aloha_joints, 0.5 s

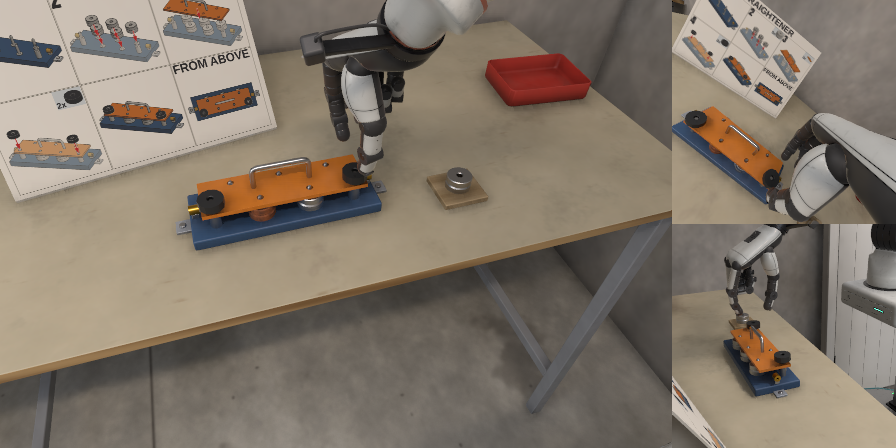R joints -16 8 117 -34 25 32, 623 145 113, -1 0 -100, 100 0 -1, 34, tips 21 28 177, 22 105 178, 9 62 106, -14 57 94, -30 56 84. Torso joints 465. Camera 139 359 507, 65 -25 -72, -36 -93 0
[-0.281, 0.143, 2.040, -0.587, 0.435, 0.563, 0.25, 0.021, 0.028, 0.177, 0.022, 0.105, 0.178, 0.009, 0.062, 0.106, -0.014, 0.057, 0.094, -0.030, 0.056, 0.084, 0.465]

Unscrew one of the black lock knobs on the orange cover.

[-0.280, 0.155, 2.052, -0.610, 0.403, 0.606, 0.25, 0.021, 0.028, 0.177, 0.021, 0.105, 0.178, 0.009, 0.062, 0.106, -0.014, 0.057, 0.094, -0.030, 0.056, 0.084, 0.465]
